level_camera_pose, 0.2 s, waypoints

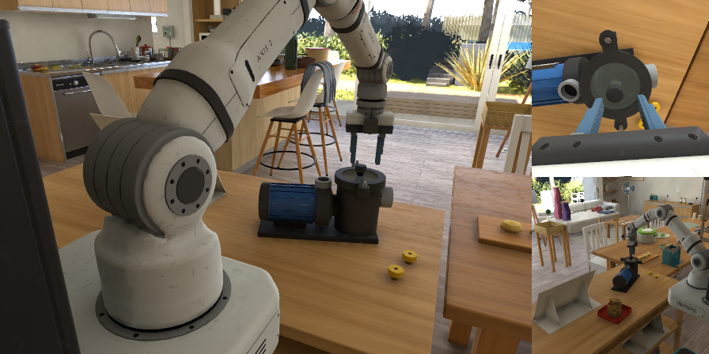R 257 312 938, 0 100 0, 99 0 -15, 51. Base. Camera 528, 0 36 93, 100 -1 0
R564578485500600500599500485051 B500500500

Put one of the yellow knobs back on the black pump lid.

R571576473500600500596500472051
